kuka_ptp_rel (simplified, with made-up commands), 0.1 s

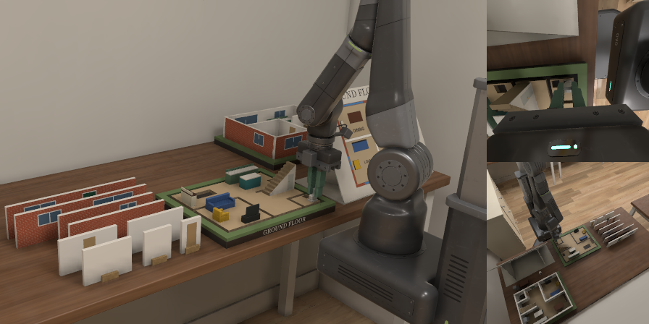R joints -17 19 132 0 29 108, 297 5 853, 1 0 -100, -100 1 -1, 14. Torso joints 410. Base. Camera -667 1121 1460, 70 -63 -35, -65 -76 6

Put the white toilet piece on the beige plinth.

PTP_REL {A1 0.01, A2 0.09, A3 0.04, A4 0.01, A5 -0.13, A6 -0.02}
GRIP(4.2)
